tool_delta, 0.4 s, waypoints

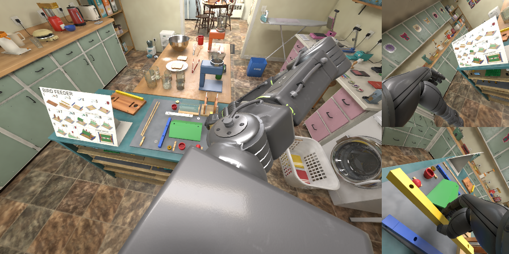R 117 588 452, 3 98 17, -99 0 17, 10, tips 12 26 104, 20 47 106, 6 49 105, -8 34 48, -18 34 44. L -502 363 16, -18 97 18, 68 26 -68, 81, tips 13 10 103, 18 -89 104, 3 -90 105, -11 -90 102, -24 -88 86. Base. Head -60 52. Camera 676, 0 79 61, 100 0 0

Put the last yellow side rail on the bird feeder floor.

R492500460500500500490t503518494i498490496m499493496r500501499l500501499 L500500500500500500500 B500500500 E500500
